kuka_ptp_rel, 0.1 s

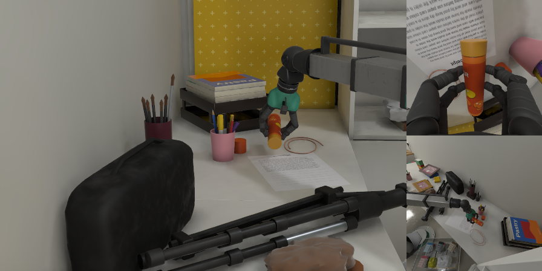R joints 54 149 152 1 -69 -57, 560 -702 83, 22 -27 -94, 98 7 21, 33, tips 19 -24 146, 18 25 146, -18 25 146, -18 -24 146. Torso joints 733. Camera 540 1089 592, 13 -95 -28, -99 -12 -3

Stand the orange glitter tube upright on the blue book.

PTP_REL {A1 0.11, A2 -2.2, A3 -2.3, A4 0.13, A5 1.51, A6 3.20}
GRIP(17.7)
